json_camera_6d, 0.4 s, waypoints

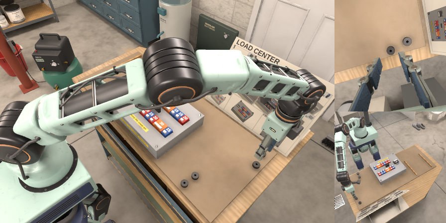R 322 127 753, -1 66 75, 78 -46 41, 42. Base. Camera 774, -1 -66 -75
{"arm": {"position": [0.322, 0.127, 0.753], "rotation": [-0.622, -0.594, 0.511, 0.783, -0.465, 0.413], "gripper": 0.042}, "base": [0.000, 0.000, 0.000]}

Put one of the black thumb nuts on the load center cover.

{"arm": {"position": [0.323, 0.174, 0.807], "rotation": [-0.636, -0.583, 0.506, 0.772, -0.481, 0.416], "gripper": 0.042}, "base": [0.000, 0.000, 0.000]}
